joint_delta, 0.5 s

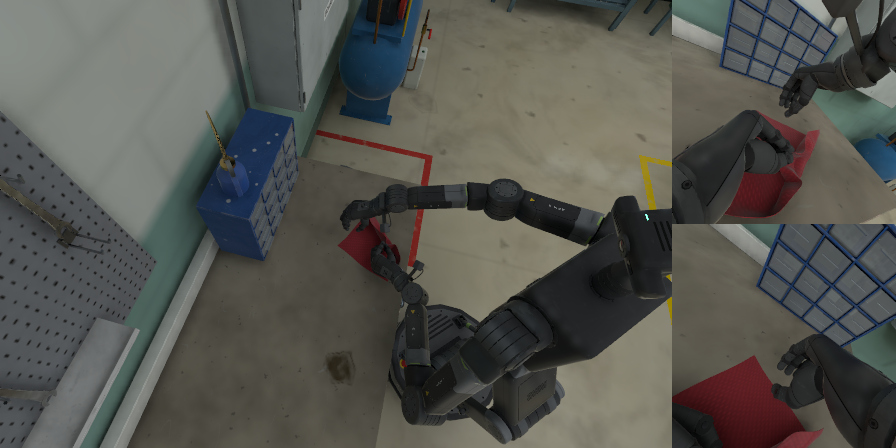R joints 75 -20 -95 34 -101 37 -169, 539 251 58, -2 11 -99, 67 74 7, 22, tips 15 28 125, 21 65 125, 4 65 125, -12 66 122, -28 68 109. L joints -12 30 -24 118 -37 -39 134, 435 189 39, 71 -56 -43, -64 -76 -7, 0, tips 14 -40 125, 22 -50 126, 5 -51 126, -13 -47 121, -25 -49 109. Torso joints 361. Camera 84 637 1169, 39 -27 -88, -51 -86 4

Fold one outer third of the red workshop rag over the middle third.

R484502474525468482550501t500499500i500500500m500501499l500500500 L500499500499499502501500t503476490i498512495m500506497r500500500l498499500
